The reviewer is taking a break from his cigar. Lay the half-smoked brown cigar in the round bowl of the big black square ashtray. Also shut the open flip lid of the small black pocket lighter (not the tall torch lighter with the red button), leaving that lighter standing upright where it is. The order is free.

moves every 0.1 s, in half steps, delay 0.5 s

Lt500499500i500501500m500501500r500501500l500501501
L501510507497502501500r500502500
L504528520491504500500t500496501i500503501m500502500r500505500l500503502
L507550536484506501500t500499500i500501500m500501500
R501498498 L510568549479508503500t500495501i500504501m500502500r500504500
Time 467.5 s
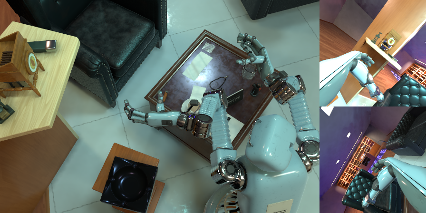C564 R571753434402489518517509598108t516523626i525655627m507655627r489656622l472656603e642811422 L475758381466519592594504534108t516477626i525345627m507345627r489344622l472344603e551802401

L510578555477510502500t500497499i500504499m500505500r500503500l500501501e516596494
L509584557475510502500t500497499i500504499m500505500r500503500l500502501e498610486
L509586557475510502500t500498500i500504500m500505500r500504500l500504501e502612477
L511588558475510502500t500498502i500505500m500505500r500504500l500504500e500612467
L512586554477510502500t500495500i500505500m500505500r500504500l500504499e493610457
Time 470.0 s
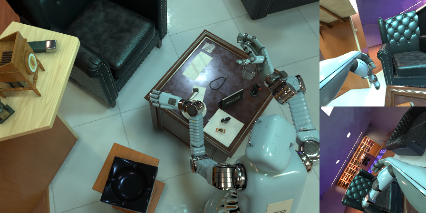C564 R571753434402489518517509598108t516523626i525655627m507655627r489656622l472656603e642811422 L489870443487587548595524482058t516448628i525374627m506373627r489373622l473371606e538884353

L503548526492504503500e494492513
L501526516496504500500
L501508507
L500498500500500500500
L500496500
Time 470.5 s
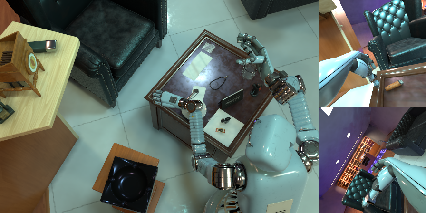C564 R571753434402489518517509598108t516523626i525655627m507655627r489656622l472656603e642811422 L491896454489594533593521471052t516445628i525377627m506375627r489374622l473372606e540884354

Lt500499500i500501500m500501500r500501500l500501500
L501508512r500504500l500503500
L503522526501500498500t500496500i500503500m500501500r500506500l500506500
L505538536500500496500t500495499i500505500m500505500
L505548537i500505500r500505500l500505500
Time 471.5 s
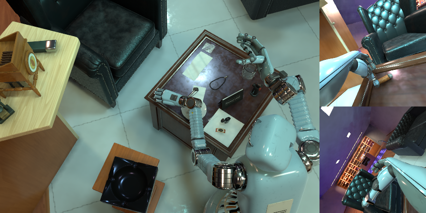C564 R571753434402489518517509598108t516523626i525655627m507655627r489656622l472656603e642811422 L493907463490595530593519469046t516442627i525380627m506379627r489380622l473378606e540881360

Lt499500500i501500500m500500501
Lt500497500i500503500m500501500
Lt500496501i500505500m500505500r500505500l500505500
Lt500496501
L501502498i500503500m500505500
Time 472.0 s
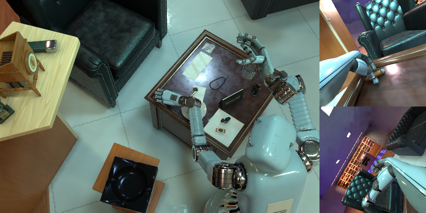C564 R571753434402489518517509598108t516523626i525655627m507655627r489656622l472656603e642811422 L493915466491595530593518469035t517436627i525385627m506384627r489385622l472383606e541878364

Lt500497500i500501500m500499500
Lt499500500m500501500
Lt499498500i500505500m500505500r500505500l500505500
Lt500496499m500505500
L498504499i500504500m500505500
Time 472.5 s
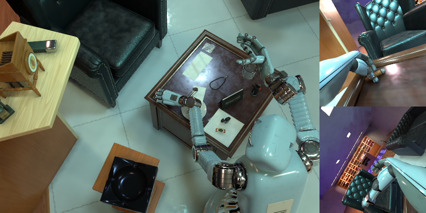C564 R571753434402489518517509598108t516523626i525655627m507655627r489656622l472656603e642811422 L493915466491595530593518469025t517431628i525390627m507389627r489390622l472387606e541878364

Lt500499499i499500500m500500499
Lt500497498i500501499m500500499r500503500l500503500
Lt500495497i500503499m500501499
Lt500496498m500501500
hold
Lt500495498i499506499m500503500l500503500
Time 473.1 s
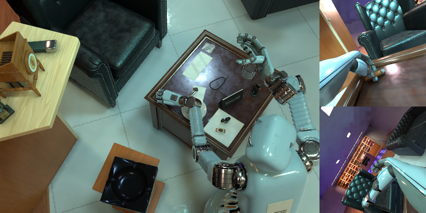C564 R571753434402489518517509598108t516523626i525655627m507655627r489656622l472656603e642811422 L493916466491595530593518469016t516427627i525395627m506394627r489395622l472392606e541878364

hold
hold
L500500500
L500494500
L501474498t500495499
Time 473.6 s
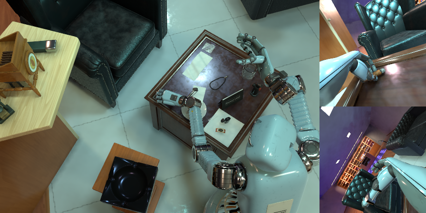C564 R571753434402489518517509598108t516523626i525655627m507655627r489656622l472656603e642811422 L493916466491595530593518469014t517426626i525395627m507394627r489396622l472395606e541878364

L500452500t500497500i500503500m500501500
L500436500t500497499
L500430500
L500438500
L500456500m500502499
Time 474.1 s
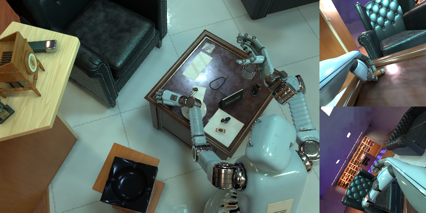C564 R571753434402489518517509598108t516523626i525655627m507655627r489656622l472656603e642811422 L493915466491595530593518469013t517426625i525396627m507396627r489397622l472398606e541878364

L500478500
Lt500495499i500504499l500501500
hold
hold
L492484483502494501500
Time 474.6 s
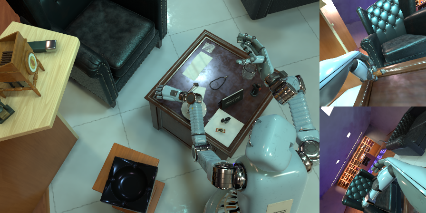C564 R571753434402489518517509598108t516523626i525655627m507655627r489656622l472656603e642811422 L493900466491595530593518469014t516426626i525396627m507396627r489397622l472398606e540878365

L485468462502490501500
L478454443500484500500e491510482
L473446430500480500500t500495498m500503499e488508483
L470440422500478500500t500494498i499504499
L470438418500476500500
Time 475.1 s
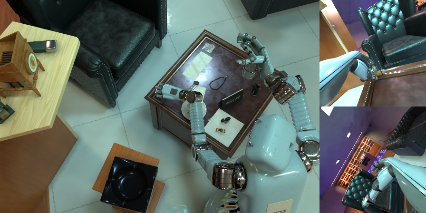C564 R571753434402489518517509598108t516523626i525655627m507655627r489656622l472656603e642811422 L493897465491595530593518469013t516426626i525397627m507396627r489397622l472399606e540878365

L469440415499474502500
L470442413499474502500
L469444411500476500500
L471446410500476500500
L470448407499474502500e501502498
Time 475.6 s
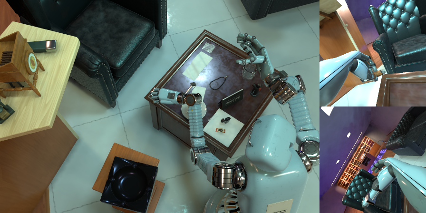C564 R571753434402489518517509598108t516523626i525655627m507655627r489656622l472656603e642811422 L485883448486595529597519486013t516426626i525397627m507396627r489397622l472399606e538880360

L471450405499474502500e507500503
L474454404500474500500e509500504
L475456402500474500500e505498504
L476460400499474502500e495498502
L476462400499474502500e501498507
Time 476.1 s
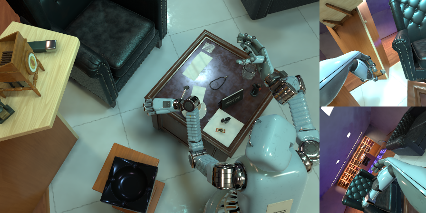C564 R571753434402489518517509598108t516523626i525655627m507655627r489656622l472656603e642811422 L477869426480594527598519506013t516426626i525397627m507396627r489397622l472399606e536881358

L477464399500476500500e496496505
L478466400499476502500e495494506
L478470395499474502500e495494506
L480474396499474502500e498492510
L481476394499476502500e496492509
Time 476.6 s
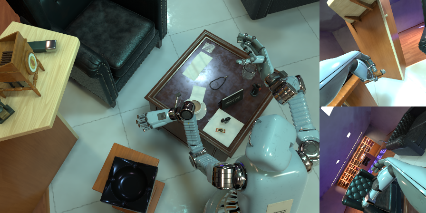C564 R571753434402489518517509598108t516523626i525655627m507655627r489656622l472656603e642811422 L469856397473594522593520531013t516426626i525397627m507396627r489397622l472399606e537881359

L481480394499476502500e493490510
L482482392499476502500e488490508
L484484391499476502500e487488509
L486490392499476502500e483490508
L485492394499476502500e481488507
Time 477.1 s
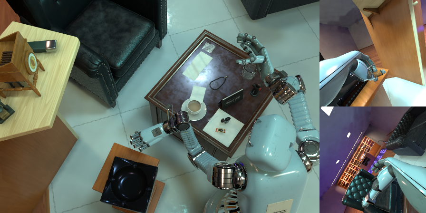C564 R571753434402489518517509598108t516523626i525655627m507655627r489656622l472656603e642811422 L462847369468593516584520551013t516426626i525397627m507396627r489397622l472399606e536879361

L488494397499478502500e478488505
L491496405499480502500e471492491
L493498426497484501500e472498480
L494498446497488501500
L497498472
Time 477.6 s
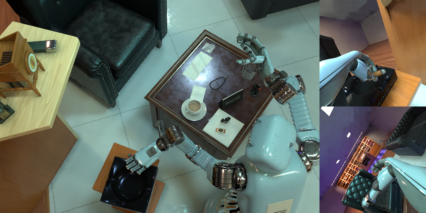C564 R571753434402489518517509598108t516523626i525655627m507655627r489656622l472656603e642811422 L458844343465593510573520566013t516426626i525397627m507396627r489397622l472399606e533877363

L500500491500498500500t501495499r500502499
Lt501496499i500503500
Lr500501499
L500502500
L499520502
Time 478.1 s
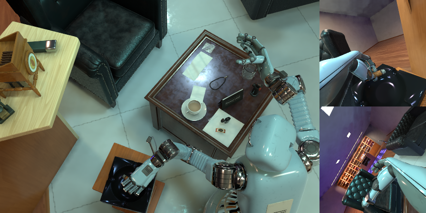C564 R571753434402489518517509598108t516523626i525655627m507655627r489656622l472656603e642811422 L454843320464593504561520577013t516426626i525397627m507396627r489397622l472399606e525875360

L497542505
L495560506
L496570505501500498500
L498564504
L499550502
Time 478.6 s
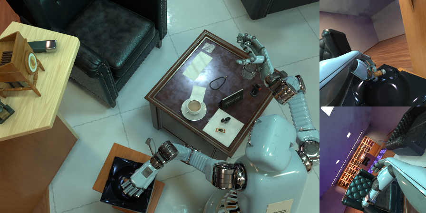C564 R571753434402489518517509598108t516523626i525655627m507655627r489656622l472656603e642811422 L454843320464593504561520577013t517426627i525397627m507396627r489397621l472399606e525875360

L499538502
L500528500
L501516498
hold
hold
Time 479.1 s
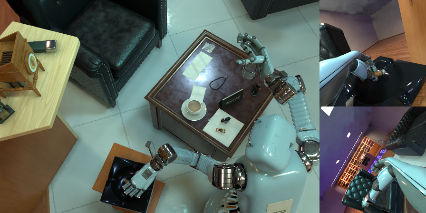C564 R571753434402489518517509598108t516523626i525655627m507655627r489656622l472656603e642811422 L453859321465593505561519577013t517426627i525397627m507396627r489397621l472399606e539883355

Lt499495498i499504499
Lt499496498
L500502500t500499500i500501500m500501500
Lt500501500i500499500m500499500r500499500l500499500
Lt500505500i500497500m500497500r500496500l500496500
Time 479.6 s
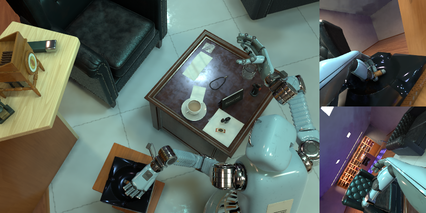C564 R571753434402489518517509598108t516523626i525655627m507655627r489656622l472656603e642811422 L453865321464593505561519577013t517426626i525397627m507396627r489397621l472399606e545886352

Lt500505500i500497500m500496500
hold
Lm500499500
Li500499500m500501500
Lt499503503i500494500m500496500r500495500l500491500
Lt500506500m500495500r500493501l500489500
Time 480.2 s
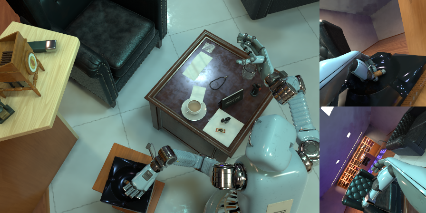C564 R571753434402489518517509598108t516523626i525655627m507655627r489656622l472656603e642811422 L453865321464593505561519577015t517427626i525395627m507395627r489396621l472397606e544886352

L499498502t500503497
L499480502t500504497i500497500m500497500r500496501l500495500
L502454501t499505500i500497500m500497500r500496500l500496500e459486512
L503428499t499506503i500496500m500496500r500496500l500496500
L501410498i500498500
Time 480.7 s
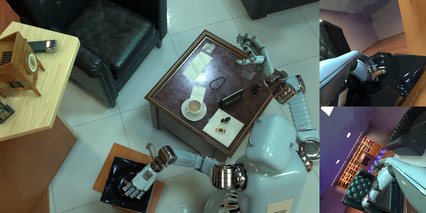C564 R571753434402489518517509598108t516523626i525655627m507655627r489656622l472656603e642811422 L453865321464593505561519577021t517429627i525392627m507392627r489392621l472393607e544885352

L503404499t500505500i500495500m500494500r500495500l500495500
L504410500t500497498i500502500m500502500r500502500l501502500
L503430499t500505499i500495500m500495500r500495500l501495500e448442540
L501452498t500504500e474450541
L501476498e492472527
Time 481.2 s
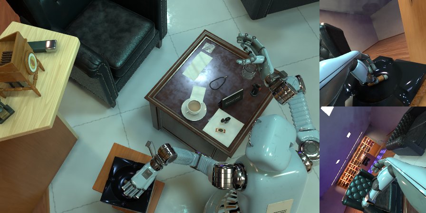C564 R571753434402489518517509598108t516523626i525655627m507655627r489656622l472656603e642811422 L453856322464593505561519577035t516437628i525385627m507385627r489384622l472381607e536882356

hold
Lt500501500
hold
hold
Ri499500500m499492501r500498501
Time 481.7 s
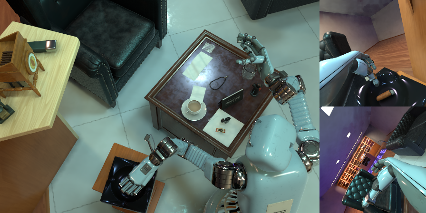C564 R571753434402489518517509598108t516523626i525655627m507655627r489656622l472656603e642811422 L454835321465593505561519577046t516442627i525380627m507379627r489379622l473375607e520867367

Ri496500500m498465500r499479504l501490507
Ri493500500m499430479r500433491l504453517
Ri493500500m501431461r501420466l508418496
Rm501456459r501440449l507423460
Rr501476464l504458445
Rm501495490r501493482l501489468
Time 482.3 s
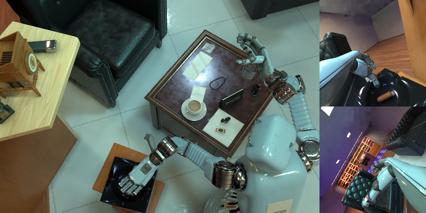C564 R571753434402489518517509598108t516523626i525655627m506653628r489656623l472656603e642811422 L454834321465593505561519577049t516444628i525378627m507378627r489377622l473374607e520866369

Rt500499500r501497495
Rt500499499r501498496l501500497
Rt500500499l501500497
Rt500501500
R500502500501500498500t500501500i500499500l501500498
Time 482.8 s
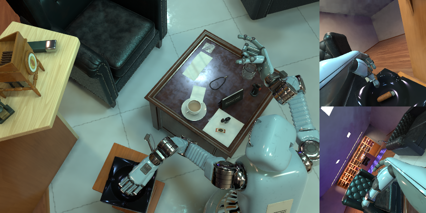C564 R571753434402489518517509598074t516522626i517655627m506570585r489566578l479561577e642811422 L454834321465593505561519577049t516444628i525378627m507378627r489377622l473374607e520866368

R499514502502498492500t500501500i500496501m500500498r500500499l501501497
R496526505503498484500t500504500i500496500m500500499r500501500l501501499
R492542507506496477500t500503501i500495502r500500499l501500499
R487552509507494470500t500504500i500497500m500500501r500500501l501500500
R489560510507494466500t500503500i500496501m500499500r499500500l501500499
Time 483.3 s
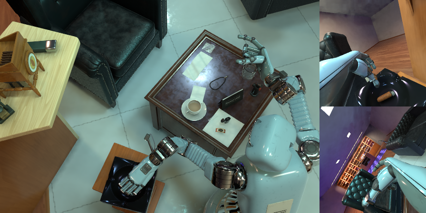C564 R571753434402489518517509598072t516524626i516655627m507569582r491563571l479560564e642811422 L454834321465593505561519577049t516444628i525378627m507378627r489377622l473374607e520866368

R490562508508494464500t500502499i500498499m500500501r500500501l501500500e534514498
R490564508508494464500t500502501i500498499e534512498
R490564507508494464500t500504502i500499500m500500499r500500499e529510498
R491566505508494464500t500501501i500497499m500500499r499500500e525510498
R493566501508494464500t500502501i500496500m501500500e523508498
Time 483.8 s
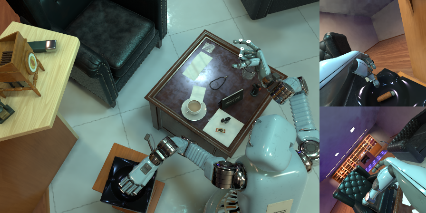C564 R569764436402509515515501599064t516529627i517649628m507569581r491563571l480561563e647815422 L454834321465593505561519577049t516444628i525378627m507378627r489377622l473374607e520866369

R493568501508494464500t500504500i499500500m500500501r500500501e521506497
R491568500508494464500t500505499i500496501m500500499r500500498l501500498
R494568499508494464500t500504498i500496500m499500500r500500501l501500500
R495570496505494465500t500503499r500500501
R496570494505494465500t500502500i500497500m500500501
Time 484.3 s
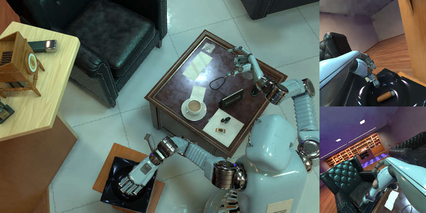C564 R567784438409541512508490599058t516532628i517645628m507569581r490563571l480561563e655818421 L454834321465593505561519577049t516444628i525378627m507378627r489377622l473374607e520866369

R496572494508492464500t500504500i500496499
R499572493508492464500t500504500i500496500e507500499
R500574491508494464500t500504500i500496500e502498501
R499574488508494464500t500505500e495500502
R499576488508494464500t500503500i500495500m500500499r500500499l500500499e491506500
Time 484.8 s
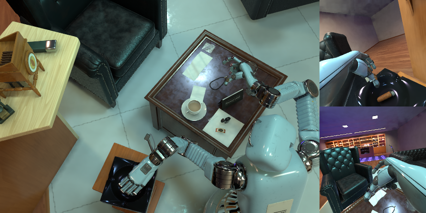C564 R565806437430570510496482598051t516537627i516639628m507569581r491563572l480560563e658821420 L454834321465593505561519577049t516444628i525378627m507378627r489377622l473374607e520866368

R501576487508494464500t499504500i499497500m500499500r499500500l501500500e487508500
R503578484508494464500t499504500i500495500m500500499r500500499l501500499e484510501
R503582484508494464500t499504500i500498500m500499500r500501500l501500500e482512501
R504580482508494464500t500503500i501495500m500500499r500500499l501500499e478512501
R507582481506494463500t500504500i500498500m500499500r500500501l500500501e474516499
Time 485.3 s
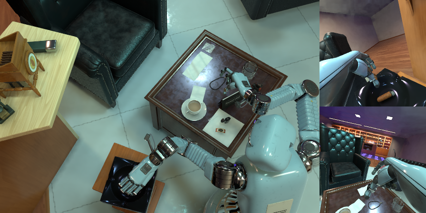C564 R566826435454588513485478596041t517543628i517634628m507569582r491563572l480560563e659821420 L454834321465593505561519577049t516444628i525378627m507378627r489377622l473374607e520866369

R507584479506494463500i500496500m500499499r500500499l501500500e472518498
R508584477508494464500t500504500m500499500r500500501e468520498
R509584476508494464500t499504500i500495500m500499499r500500499l501500499e466524497
R511588476507494466500i500499500m501500500r499500500l501500500e463528494
R512586475507494466500e462530491
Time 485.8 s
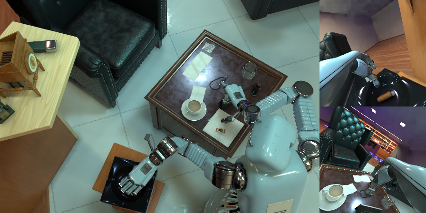C564 R568849431485597518471478593034t517548628i517627627m507569581r491563571l480561562e654824420 L454834321465593505561519577049t516444628i525378627m507378627r489377622l473374607e520866368

R513584473507494466500t500501500l500500501e461530489
R513578473506494468500i500501500m500499500e456514491
R510562478505496476500e458494496
R506540487503498484500e465486499
R503520493e480490500
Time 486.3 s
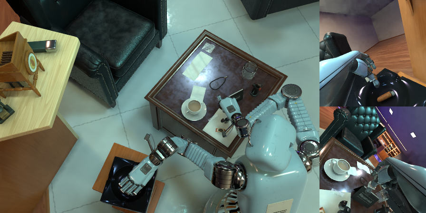C564 R572873425517595525460484590027t517553628i516623627m507570581r491563571l480560562e645830420 L454834321465593505561519577049t516444628i525378627m507378627r489377622l473374607e519866369

R502506496499500497500
hold
hold
R494508495504498491500t499500500l501500500e459468498
R487518490509498480500t499502500i500497500m500499499r500500499l501500499e418448491
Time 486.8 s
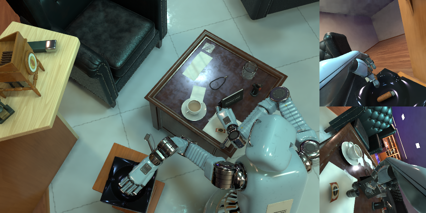C564 R576889420537588531453489588027t517553628i516624627m507570582r490563571l479560563e634833418 L454834321465593505561519577049t516444628i525378627m507378627r489377622l473374607e520866368

R483522485513498473500t499503500i500498500m500499500r500501500l501500500e398450477
R483526483513498471500t499502500i500497500m500499499r500500499l501500499e397466465
R483528483516498470500t499504500i500498500m500499500r500500501l501500500e405484458
R484530486516498470500t499501500i500497500m500499499r500500499e418498453
R493532492513498471500t500503499i500497500m500499500r500500501e441512457
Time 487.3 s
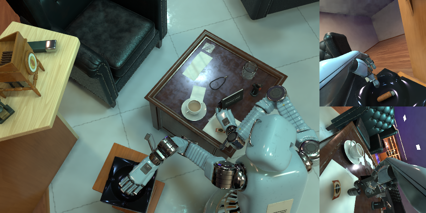C564 R575891419544583534451490587027t517553628i516624627m507569581r490563571l479560563e625827417 L454834321465593505561519577049t516444628i525378627m507378627r489377622l473374607e520866369

R503534499511498476500t500503499i500497500e464522468
R511530505507498485500t500504500e487520485
R515520509t499501500e502512501
R512508508t499503500i500496500m500499498r500501498l501500499
R505502503t499501500i500499500m500499500r500501500l501500500
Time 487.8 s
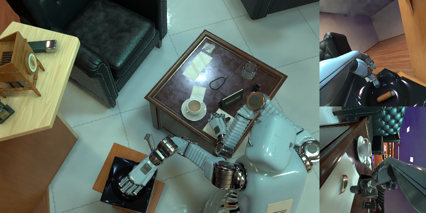C564 R572898416564562545448492585023t517555628i516619627m507570581r491563571l479560562e601824406 L454834321465593505561519577049t516444628i525378627m507378627r489377622l473374607e520866368

Rt499504500i500496500m501499498r500500498l501500498
Rt499500500i500499500m501499500r500500501l501500501
Rt499502500i500496500m500499498r500500499l501500499
Rt499508499i500495500m500499500r500500501l501500501
Rt499510500
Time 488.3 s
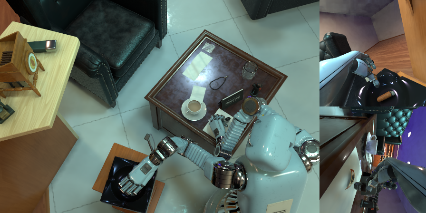C564 R575903418567557547446494584017t517559628i517616628m506569581r491563571l479560562e600827405 L454834321465593505561519577049t516444628i525378627m507378627r489377622l473374607e519866369

Rt499509500i500495500
Ri500495499
Rt499502498i501492499m501499497r499500497l500500498
Rt498500501i499500500m501500500r499500500l501500500
Rt498505499i500496501l500500501
Ri500496500m500500501l501500501
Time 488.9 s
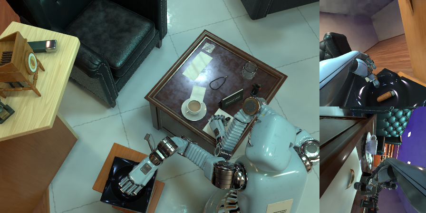C564 R575903418567557547446494584006t517567628i517610628m507569581r491563572l480560562e600827405 L454834321465593505561519577049t516444628i525378627m507378627r489377622l473374607e519866369

Rt498506498i500499500
Rt498510498i500496499m500501498r500501498l501500499
Rt499513497i501492498m500499496r500500496l501500496
Rt499513496i502488497m500499496
R500498500499500502500m500499496r500500496l501500496
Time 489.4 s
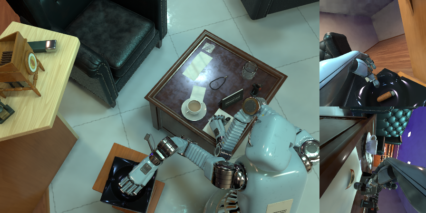C564 R575903418567557547446493584000t518573628i516605628m507568582r490562572l479560563e600827405 L454834321465593505561519577049t516444628i525378627m507378627r489377622l473374607e519866369

R502496501497500507500m501499496r500500496l501500497
R505494503493500515500m501499496r500500496l501500497
R507492503487500523500r500500496l501500497
R509490504484500530500r500500496l500500497
R511490505483500532500
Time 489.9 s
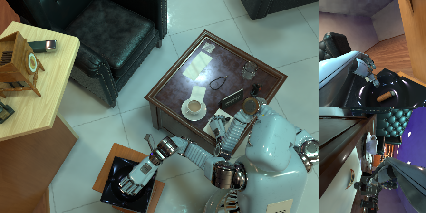C564 R575903418567557547446494584000t518577627i517606628m506570580r491562568l479561559e600827405 L454834321465593505561519577049t516444628i525378627m507378627r489377622l473374607e519866369

R513492506483500532500r499501497l500501497e552476531
R515492507482500534500e557476529
R515492507482500534500e562482529
R515494507482500534500r499502498l500501498e567486527
R515496507482500534500e569488523
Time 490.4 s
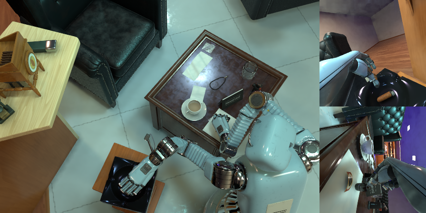C564 R575902418554574541448491585000t518577627i517606628m507570580r491562562l479561554e607824411 L454834321465593505561519577049t516444628i525378627m507378627r489377622l473374607e519866369

R516496508482500534500e573490518
R516498508482500534500e575492515
R515500507482500534500
R515500507482500534500
R516502508482500534500
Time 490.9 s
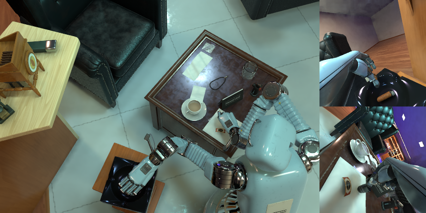C564 R578901420527592527451489586000t518578627i517607628m507570580r490563559l478563551e624818418 L454834321465593505561519577049t516444628i525378627m507378627r489377622l473374607e520866369

R515504509482500534500e580502498
R516504508482500534500e576502493
R516506508482500534500t500509497r500501499e576508489
R515508507482500534500e583520483
R515508507482500534500e589532475
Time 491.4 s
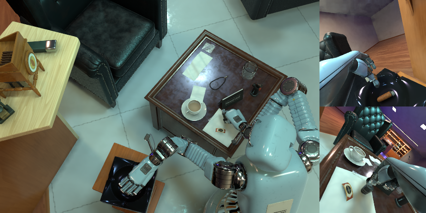C564 R580901421493599509455488588000t518578627i517607628m507570580r490564558l478563551e649817422 L454834321465593505561519577049t516444628i525378627m507378627r489377622l473374607e520866368

R514508509481500535500e588538468
R514510509481500535500e585544460
R512512508482500534500e576546456
R512512508482502534500e567550452
R513514506483502532500e558552452
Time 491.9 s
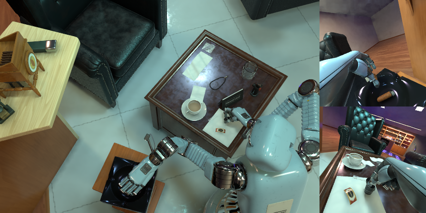C564 R583902422465593495458489590000t519578627i517606627m507570580r490564557l478563550e666819419 L454834321465593505561519577049t516444628i525378627m507378627r489377622l473374607e520866368

R513516506486500531500e549552452
R508512506488500525500e535546459
R505510503491502515500e524536467
R504508502496502509500
hold
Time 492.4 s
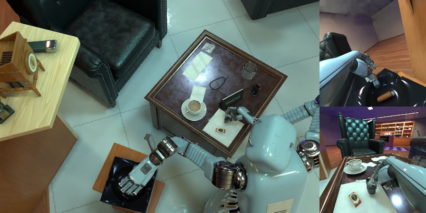C564 R585904423435573479461492592000t519578627i517606627m507570580r490564557l478563550e690832406 L454834321465593505561519577049t516444628i525378627m507378627r489377622l473374607e520866368

R500506500
hold
Rt498507498i501491498m500499497
Rt499502499i500497499m500500499
Rt500499500i500501500m500499500e499508497
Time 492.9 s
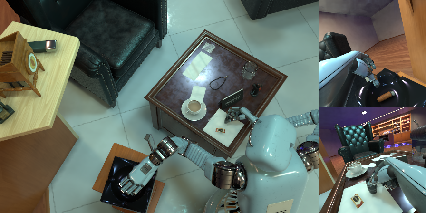C564 R586905424426562475462492592000t519578627i517606627m507570580r490564557l478563550e696840398 L454834321465593505561519577049t516444628i525378627m507378627r489377622l473374607e520866368

Rt500496500i500503500m500499500
Rt500495500i500504500m500500499
hold
Rt499494502i500509501m500501500r500500502l500500502
Rt498487501i500507500m500500501r500499508l502497505e502504496
R498498499t498492500i500503500r500499506l502496506
